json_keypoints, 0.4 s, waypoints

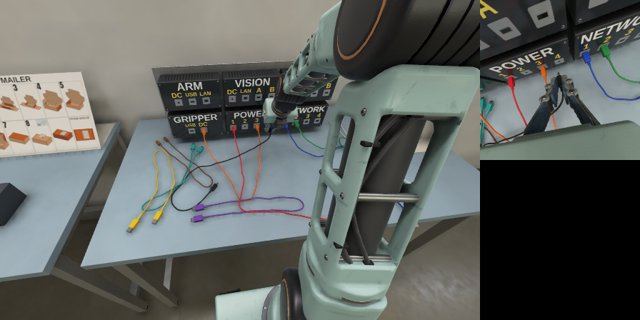R 608 -80 107, 57 -4 -82, -6 -100 0, 11. Base. Head -8 45. Camera 0 124 558, 70 -10 -71, -14 -99 0
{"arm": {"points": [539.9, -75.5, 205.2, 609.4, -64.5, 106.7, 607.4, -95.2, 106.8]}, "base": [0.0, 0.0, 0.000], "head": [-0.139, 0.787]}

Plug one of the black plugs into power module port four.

{"arm": {"points": [555.6, -90.0, 184.6, 625.2, -80.2, 86.7, 625.1, -100.2, 86.8]}, "base": [-0.1, 0.0, 0.000], "head": [-0.140, 0.789]}
